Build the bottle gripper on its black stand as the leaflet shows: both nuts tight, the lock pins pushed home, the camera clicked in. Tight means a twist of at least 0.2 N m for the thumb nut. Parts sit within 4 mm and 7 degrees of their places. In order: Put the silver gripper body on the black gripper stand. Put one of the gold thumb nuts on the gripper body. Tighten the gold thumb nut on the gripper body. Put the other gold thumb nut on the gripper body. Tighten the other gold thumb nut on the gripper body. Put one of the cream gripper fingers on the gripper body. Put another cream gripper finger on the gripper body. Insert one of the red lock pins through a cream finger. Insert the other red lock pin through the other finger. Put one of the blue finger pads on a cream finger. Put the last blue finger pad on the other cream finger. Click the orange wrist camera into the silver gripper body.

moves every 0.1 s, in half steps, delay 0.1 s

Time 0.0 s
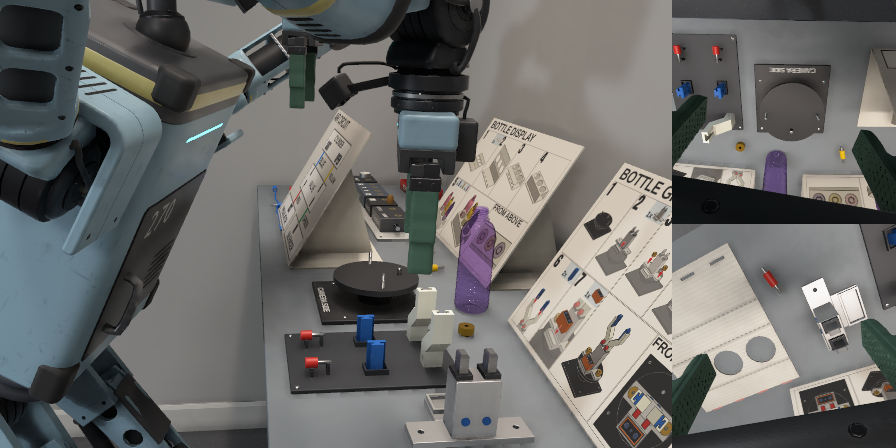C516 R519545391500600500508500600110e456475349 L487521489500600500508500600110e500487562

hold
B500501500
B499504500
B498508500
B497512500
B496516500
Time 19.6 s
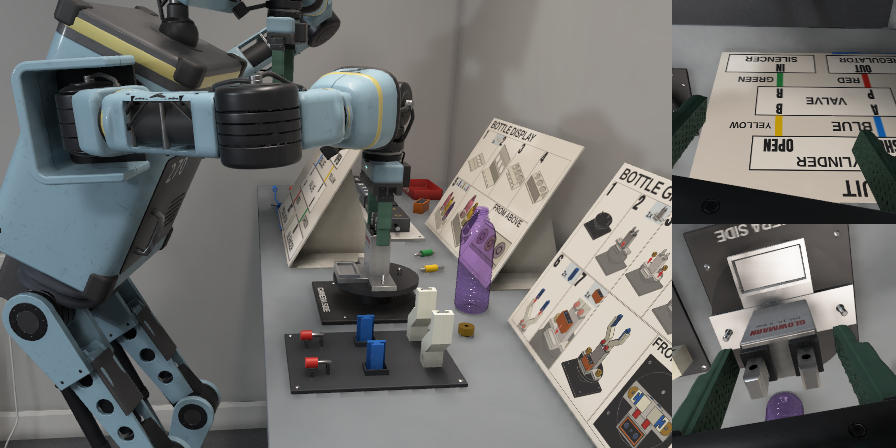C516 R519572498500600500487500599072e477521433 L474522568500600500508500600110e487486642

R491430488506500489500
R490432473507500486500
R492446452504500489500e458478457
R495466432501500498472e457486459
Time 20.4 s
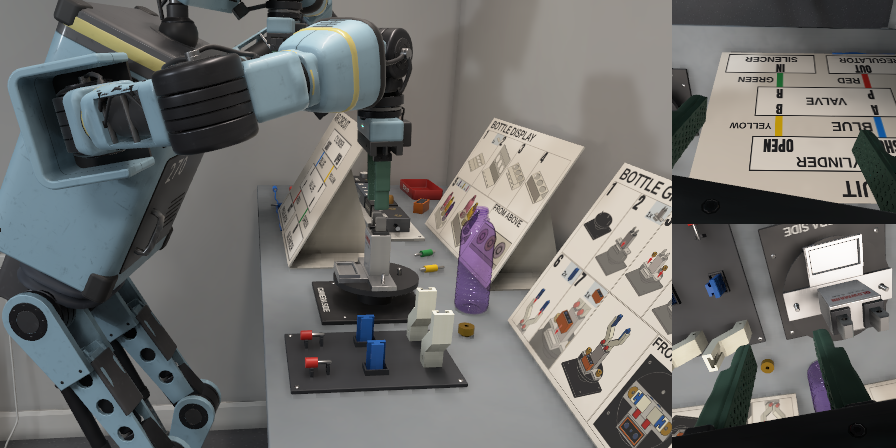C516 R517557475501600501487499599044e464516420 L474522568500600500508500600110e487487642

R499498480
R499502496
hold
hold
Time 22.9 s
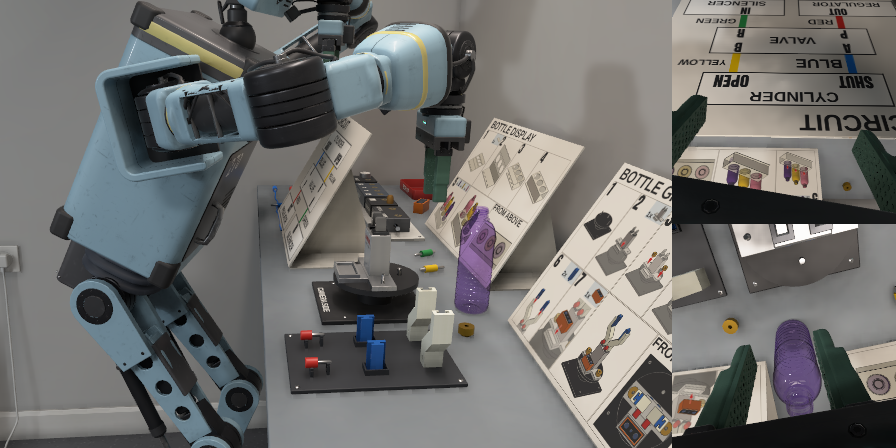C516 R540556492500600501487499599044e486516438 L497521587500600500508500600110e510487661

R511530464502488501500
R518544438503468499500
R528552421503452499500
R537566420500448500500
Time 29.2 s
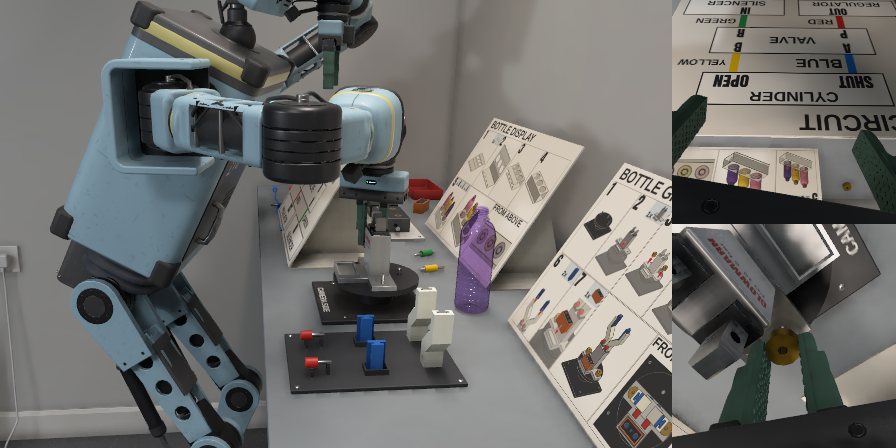C516 R517584512500600500404500528023e490528440 L497521587500600500508500600110e510487661

R499510502
R499510502
R500510500
R500512500
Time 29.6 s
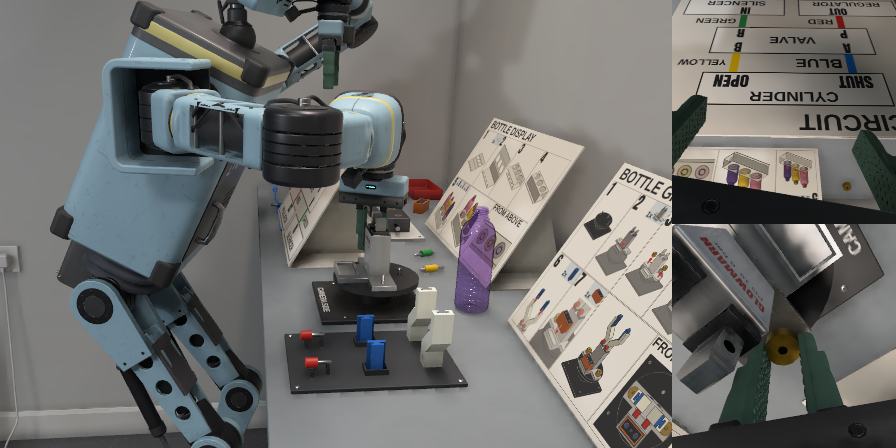C516 R517586513500600500404500528023e490529440 L497521587500600500508500600110e510487661

R500510500
R500506500
hold
hold
R497502501500460500515
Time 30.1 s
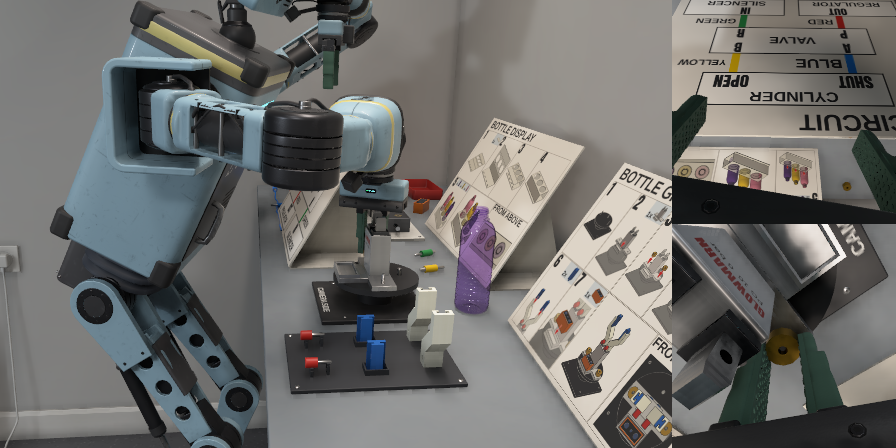C516 R518587512500600500404500528023e490530440 L497521587500600500508500600110e510486661

R497502501500422500507
R497502501500408500500e502496501
R496500501500408500500e500494500
R496500499500406500500e498496499
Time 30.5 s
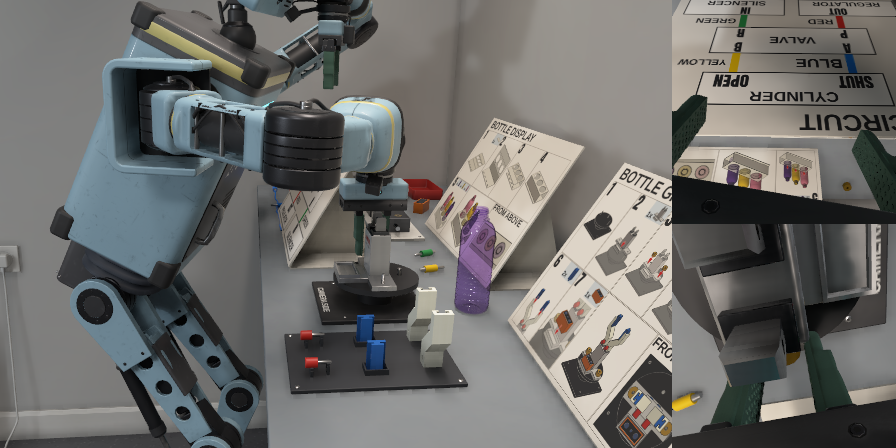C516 R517588513500600500406500467030e490530440 L497522587500600500508500600110e510487661

R499500497501420498470
R498502499500492500500
R500500500500568500500
R502500501500604500500e502500501
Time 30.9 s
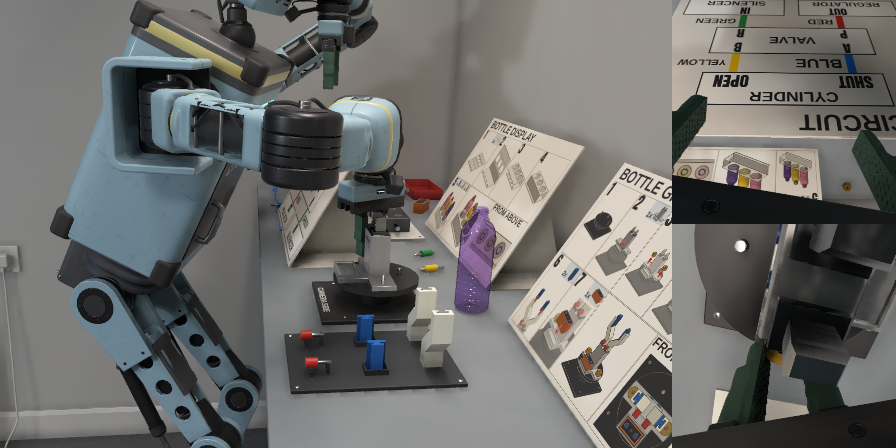C516 R517588513500600500413500450023e490530440 L497522587500600500508500600110e510486661

R503502499499612502500e502498501
R503500497499616502500e502500501
R501500496499600502515e500502500
R499500497499520502507
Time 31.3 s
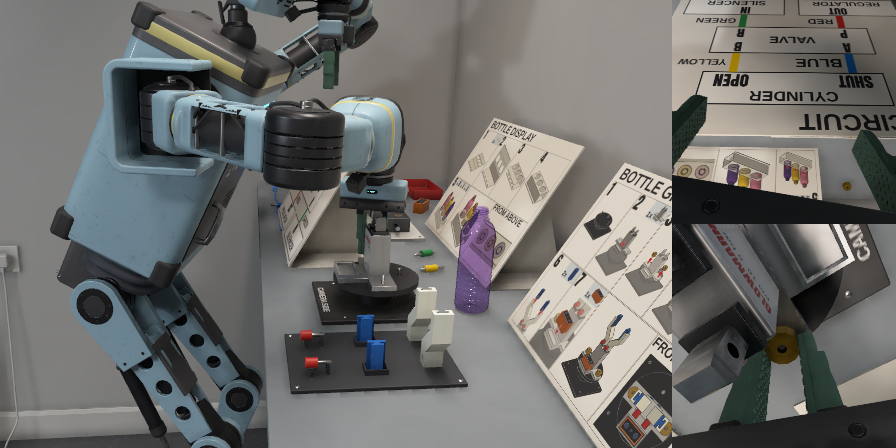C516 R518588513500600500404500528022e490530440 L498522587500600500508500600110e510487661

R496500499500438500500
R496502501500398500500e500496500
R496500501500388500500e500494500
R496500499500386500500e498496499
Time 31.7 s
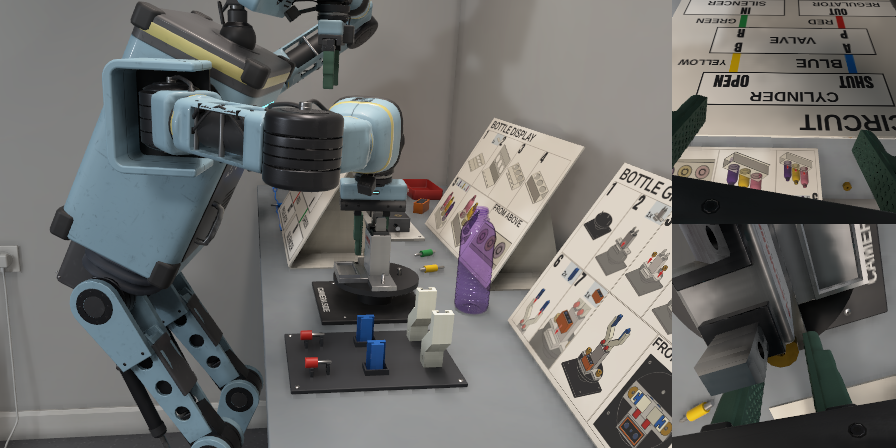C516 R517588513500600500403500475029e490529440 L497521587500600500508500600110e510487661

R496502499501402498471e497500497
R500502500501480498500e498500499
R500502500499564502500e502502501
R502500501499606502500e502502501
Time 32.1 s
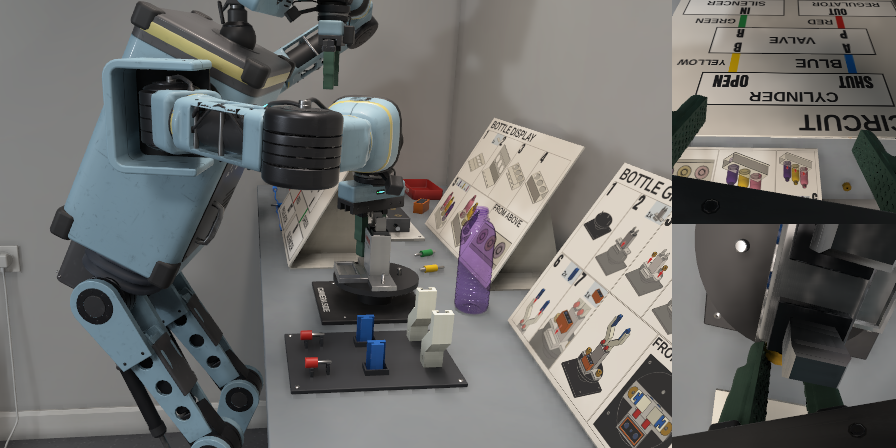C516 R517588513500600500414500450023e490529440 L497521587500600500508500600110e510487661

R503500499499614502500e502504501
R501500498499614502500e500502500
R501500498499600502515
R498500499499522502507
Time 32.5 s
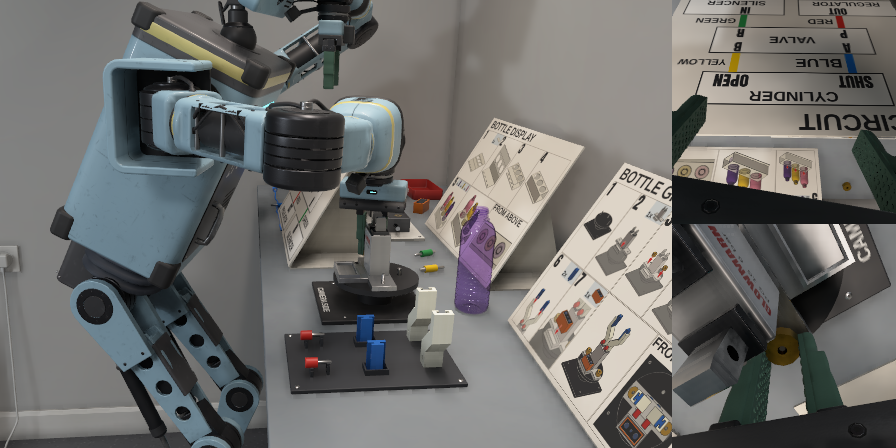C516 R518588513500600500407500536028e490530440 L498521587500600500508500600110e510487661

R496500499500442500500
R498500499500426500500e498496499
R500500500500448500500e500494500
R500500500500460500500e500496500
